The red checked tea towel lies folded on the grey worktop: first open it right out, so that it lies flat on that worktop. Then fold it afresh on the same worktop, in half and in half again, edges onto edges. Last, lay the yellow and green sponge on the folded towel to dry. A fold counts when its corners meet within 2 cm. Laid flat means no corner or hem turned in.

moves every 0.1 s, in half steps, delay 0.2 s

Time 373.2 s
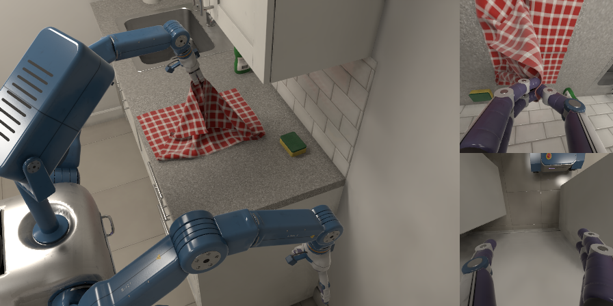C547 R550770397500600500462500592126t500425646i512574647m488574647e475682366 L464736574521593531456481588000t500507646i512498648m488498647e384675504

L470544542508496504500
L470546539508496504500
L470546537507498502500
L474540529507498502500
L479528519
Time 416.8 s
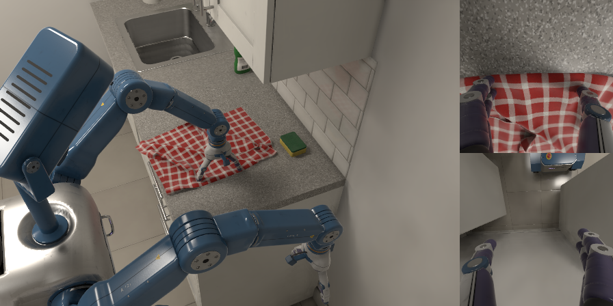C547 R550770397500600500462500592126t500425646i512574647m488574647e475682366 L485792509500600501408500461126t500575645i512426646m488427647e423680481

L506502475
L503502482m500500501
hold
hold
Lt500498501
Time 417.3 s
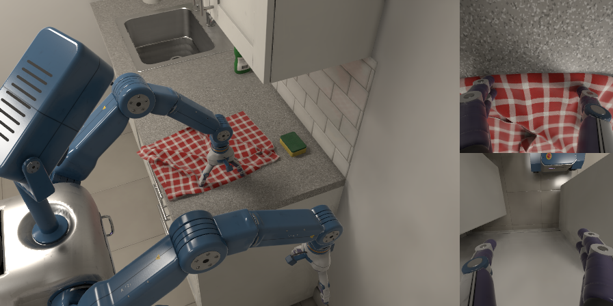C547 R550770397500600500462500592126t500425646i512574647m488574647e475682366 L486792504500600500408500461126t500575645i512426646m488426647e426679477

hold
L499502496
L503502487
L506502479m500501500
L510502471502502499500
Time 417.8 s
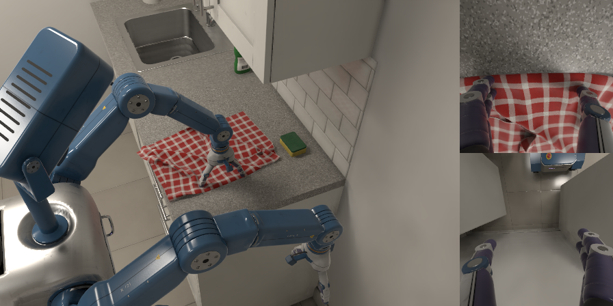C547 R550770397500600500462500592126t500425646i512574647m488574647e475682366 L487792503500600500408500461126t500575646i512426646m488426647e426679476

L511502466
L511502466499502498500
L511504463
L513502462
L513502459
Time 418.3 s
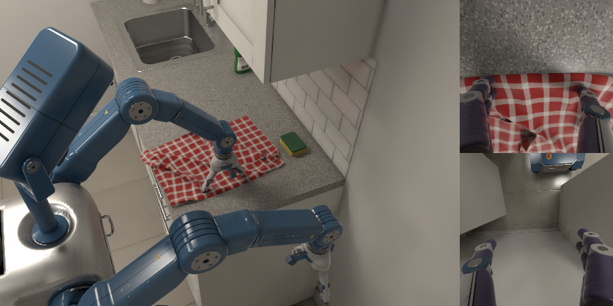C547 R550770397500600500462500592126t500425646i512574647m488574647e475682366 L490792495500600500407500462126t500575646i512426646m488426646e429679470

L513502459500502497500
L513502462
L511502463
L510502468499500498500
L509502472
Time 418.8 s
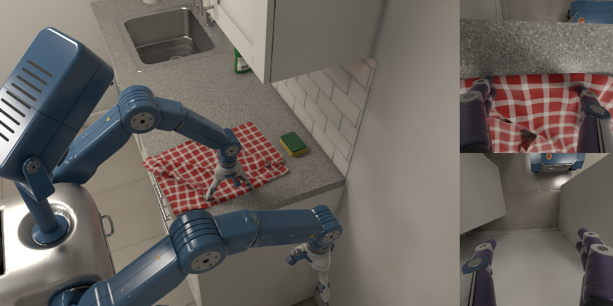C547 R550770397500600500462500592126t500425646i512574647m488574647e475682366 L494792486500600501407501463126t500575645i512426646m488426647e432679461

L506502479m500500501
hold
hold
Lt500497501m500501500
hold
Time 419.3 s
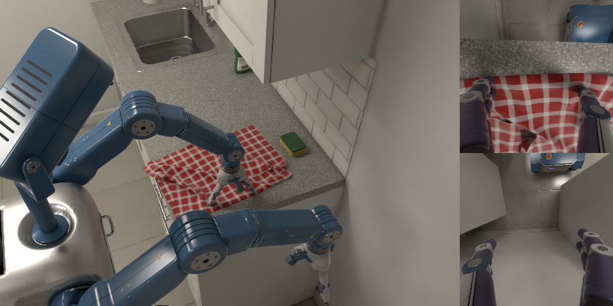C547 R549770397500600500462500592126t500425646i512574647m488574647e475682366 L495792482501600500407501463126t500575646i512426646m488426647e433679458

L497498497500502500500
L497486497
L496472498
L493458501t500501500
L492454506t500502499
L493454511500498500500
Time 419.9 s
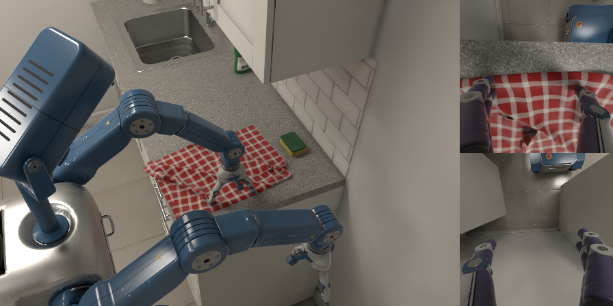C547 R550770397499600500462500592126t500425646i512574647m488574647e475682366 L495787483500600500407500464126t500573646i512426646m488426647e431677457

L492456519501496502500
L489460527503496500500
L484464534504496502500
L481464541504494502500
L483468539507494502500
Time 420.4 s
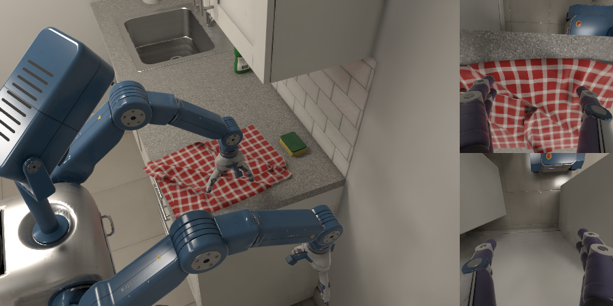C547 R550770397499600500462500592126t500425646i512574647m488574647e475682366 L493777489500600502408501462126t500575645i512426646m488426647e426672460

L485480533
L489488522504498502500
hold
hold
hold
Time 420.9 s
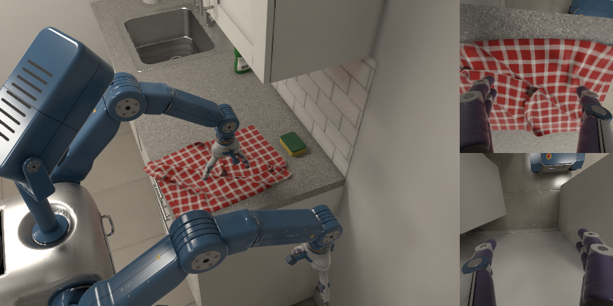C547 R550770397499600500462500592126t500425646i512574647m488574647e475682366 L491773496498600505409501458126t500575645i512426646m488426647e423670465

hold
hold
L495498507500510500500t500489500i500512500m500512500
L493498513501522502500t500488500
L491500520501538504500t500489500i500511500m500511500
L489500524502548506500t500492499i500511499m500510499
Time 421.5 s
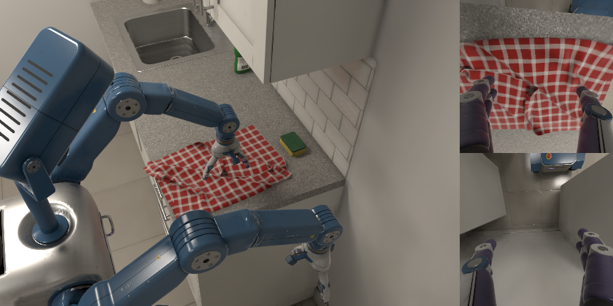C547 R550770397500600500462500592126t500425646i512574647m488574647e475682366 L491772497498600505407501463120t500569646i512432647m488433648e423671466

L487502526502552506500t500494500i500512500m500510500
L489502524502554506500t500494500i500512500m500511500
L489502522502556509500t500494500i500513500m500511500
L489502522502554509500t500493500i500512500m500511500
L489508519501554507500t500492500i500512500m500511500
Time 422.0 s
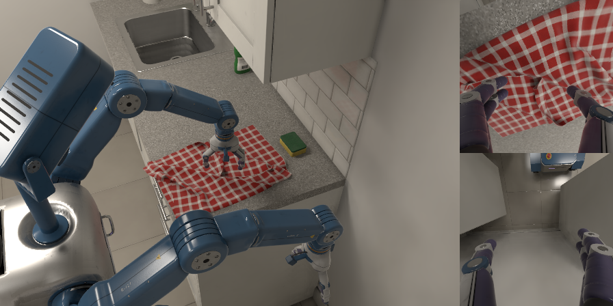C547 R550770397500600500462500592126t500425646i512574647m488574647e475682366 L489773503496600508400496505091t500557646i512449647m488448647e422672470

L491514518499554508500t500491500i500512500m500511500
L491518515499554511500t500491500i500512500m500512500
L493520513499552511500t500491500i500512500m500512500
L493518508499542508500t500491500i500512500m500512500
L495514504499530506500t500489500i500505500m500511500
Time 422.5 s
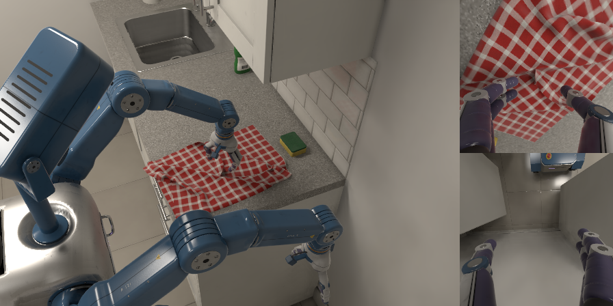C547 R550770397500600500462500592126t500425646i512574647m488574647e475682366 L488777508492599510415488552063t500545646i512467647m488465647e424675473

L496506501500516503500t500488500i500505500m500506500
Lt500488500m500504500
Lt500498500i500501500
Lt500496499i500505499m500505499
Lt500495500i500501500m500501500
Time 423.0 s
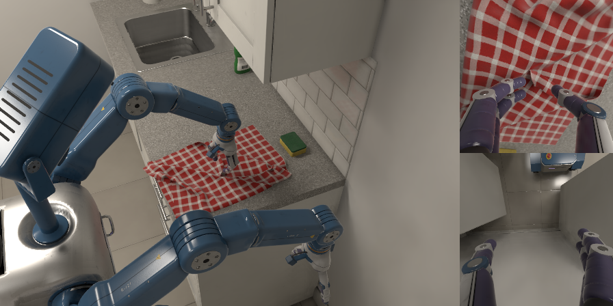C547 R550770397500600500462500592126t500425646i512574647m488574647e475682366 L487780509490599511427486566036t500530646i512476647m488476647e426677474

L496500498499494498500t500492499i500504499m500504499
L496504498497488497500t500488497i500508498m500507498
L497510500496480495500t500499500i500499500m500498500
L497514500495476497500i500497501
L497516500496478498500m500495501
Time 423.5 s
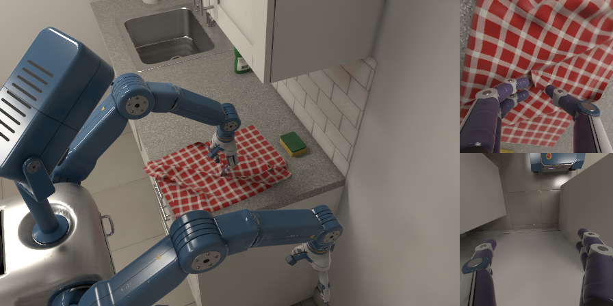C547 R550770397500600500462500592126t500425646i512574647m488574647e475682366 L488781509491599508422488561021t500520644i512482645m488482646e426677475

L496518498499482498500
L495520497499488498500
L493522498499492498500
L494518499
L494514499502498499500
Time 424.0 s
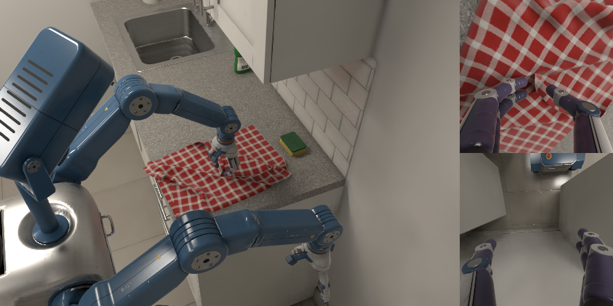C547 R550770397500600500462500592126t500425646i512574647m488574647e475682366 L488786509491600505414490549029t500524645i512478647m488478646e427680477

L497506500
hold
L496498498
hold
Lt500495500i500505500m500505500
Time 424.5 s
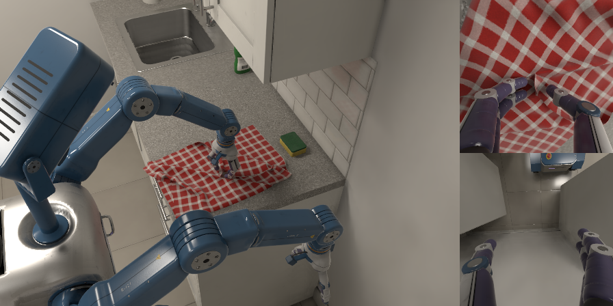C547 R550770397500600500462500592126t500425646i512574647m488574647e475682366 L488788509492600505413490549029t500524645i512478647m488478646e428681477

hold
Li500505500
Lt500495500i500505500m500505500
Lt500496500i500505500m500505500
Lt500496500i500505500
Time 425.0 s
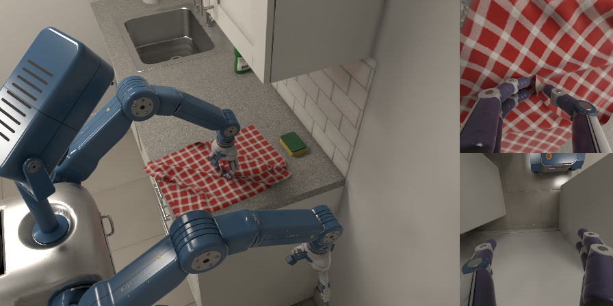C547 R550770397499600500462500592126t500425646i512574647m488574647e475682366 L488788509492600505413490549019t500519645i512483647m488483646e428681477

Lt500495500i500505500m500505500
Li500505500m500505500
Lt500495500i500505500m500505500
Lt500495500i500505500m500505500
Li500505500m500505500
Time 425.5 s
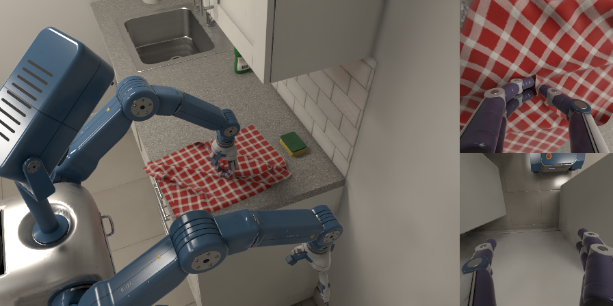C547 R550770397500600500462500592126t500425646i512574647m488574647e475682366 L488788509492600505413490549006t500512645i512490647m488490647e428681477

Lt500495500i500505500m500505500
Lt500495500i500506500m500505500
Li500507499m500506499
Lt500499499m500507499
Lt500491496i500508496m500508497
Lt500484493i500513494m500512494
Lt500479490i500515492m500515492
hold
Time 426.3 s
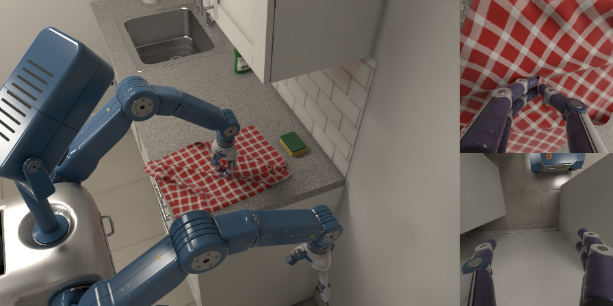C547 R550770397500600500462500592126t500425646i512574647m488574647e475682366 L488788509492600505413490549000t500510647i512495648m488495648e428681477

Li500516492
hold
hold
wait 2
L496488501502498499500
L495480504502494496500
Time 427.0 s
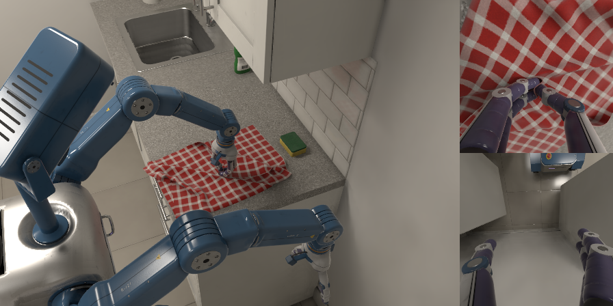C547 R550770397500600500462500592126t500425646i512574647m488574647e475682366 L488788509492600505413490549000t500506645i512497647m488495647e428681477

L495468507505490493500
L495460509508486491500
L496458511507484489500
L496460511507484489500
L496462514507482489500
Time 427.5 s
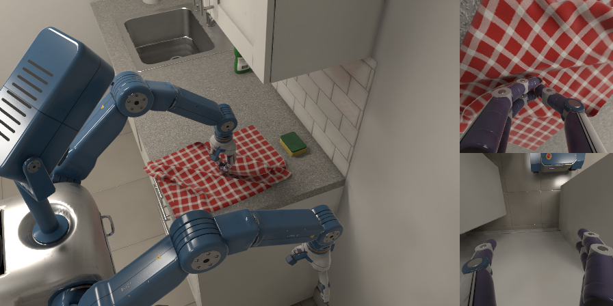C547 R550770397499600500462500592126t500425646i512574647m488574647e475682366 L488781511497600509409494540000t500506645i512497647m488496647e423676477

L497462515507480489500
L501462517507478487500
L502462519507476487500
L502462522504476486500
L504462525504474486500
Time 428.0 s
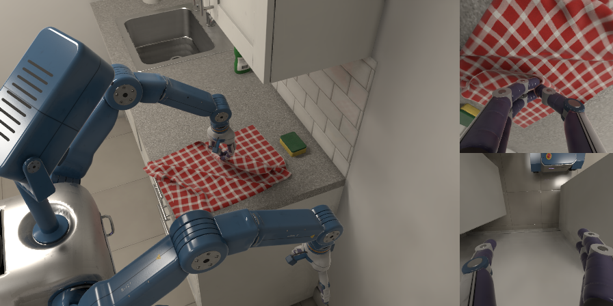C547 R550770397499600500462500592126t500425646i512574647m488574647e475682366 L489772515506599514403502523000t500506645i512497647m488496647e417671477

L504466525504472486500
L506466526504472486500
L506470526503472485500
L507476528503472485500m500513494
L507482528502472486500
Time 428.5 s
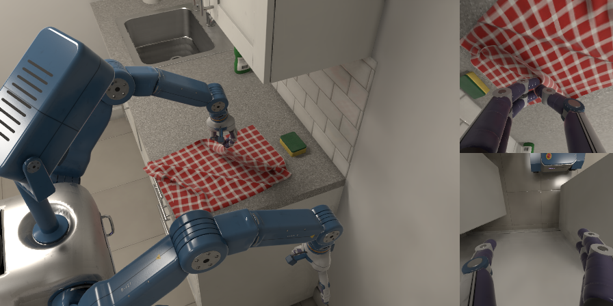C547 R550770397499600500462500592126t500425646i512574647m488574647e475682366 L492763522514597519401514500000t500506645i512497647m488496647e412668479

L508484529501474486500
L507488531502474486500
L507490531502474486500
L507490531500474484500
L508490532499474486500
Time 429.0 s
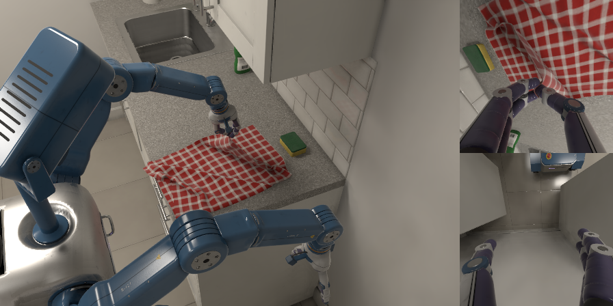C547 R550770397499600500462500592126t500425646i512574647m488574647e475682366 L495760530521595524406527477000t500506645i512497647m488497647e411669482

L508490535499474486500
L508490535499474486500
L506492536499474486500
L506494536499474486500
L507494538499474486500
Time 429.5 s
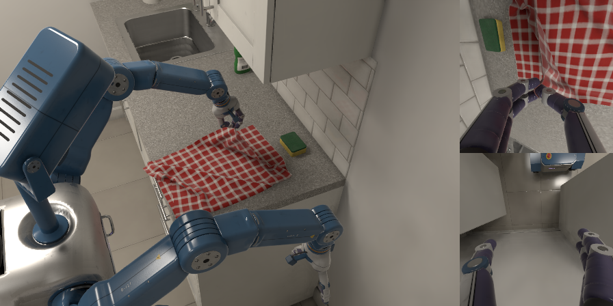C547 R550770397500600500462500592126t500425646i512574647m488574647e475682366 L498758539527592528418537456000t500506645i512497646m488497646e411672486

L507494538497474487500
L505496532498478488500
L503498523498484491500
L499498511
L494498502500496497500
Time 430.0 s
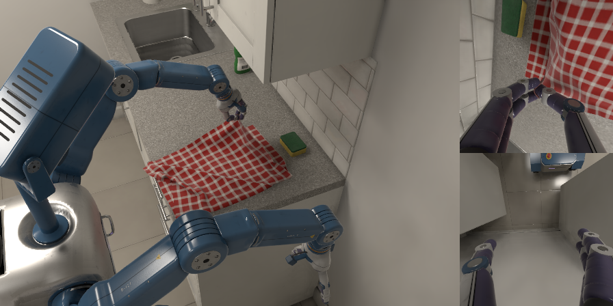C547 R550770397500600500462500592126t500425646i512574647m488574647e475682366 L502757548531590531433543440000t500506645i512497646m488498646e413676489

hold
hold
hold
hold
hold
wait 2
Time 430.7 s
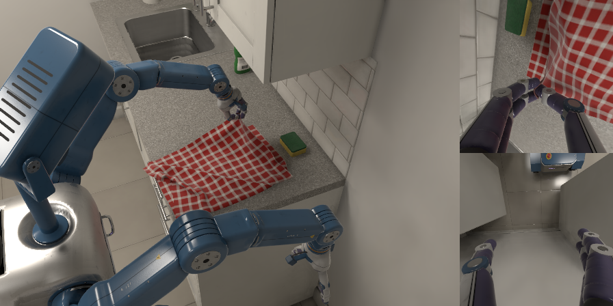C547 R550770397499600500462500592126t500425646i512574647m488574647e475682366 L502757548531590531434544439000t500506645i512497646m488498646e413676490

L494498505500496500500
L497500513500494497500
L499504518499490496500
L500508523498488494500
L501508527498486491500
L500508526498486491500
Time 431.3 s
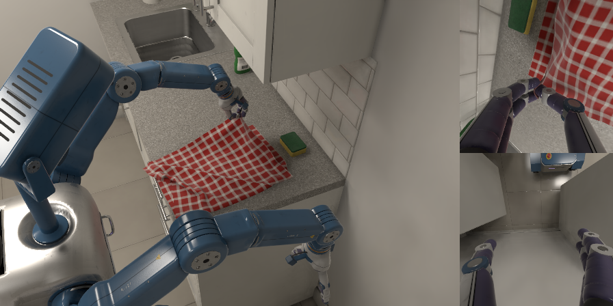C547 R550770397500600500462500592126t500425646i512574647m488574647e475682366 L503758552532589532438545435000t500506645i512497646m488498646e414679491

L500510523499486493500
L502510522499486493500
L501512520499486493500
L501512520497486493500
L498512520497488493500
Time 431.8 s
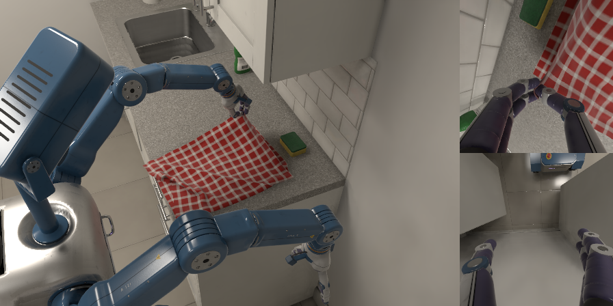C547 R550770397500600500462500592126t500425646i512574647m488574647e475682366 L506761558534588534449547428000t500506645i512497646m488498646e417684494

L498512520498488491500
L498516517498486491500
L498516517497486493500
L497520515498488494500
L497520515497488493500
